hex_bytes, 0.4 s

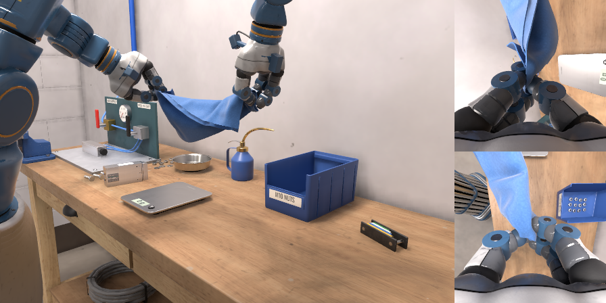R 53 64 764, -15 94 31, 79 -8 61, 0, tips 0 -8 112, 16 8 114, -16 8 114. L -166 66 892, 73 58 38, -51 82 -27, 0, tips 0 2 114, 21 -4 118, -22 0 116. Camera 385, 0 23 97, 100 0 0

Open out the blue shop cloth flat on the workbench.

800800800800800800FFF8008008008008008008008008007FE802806800800800FF7800800800800800800800800800
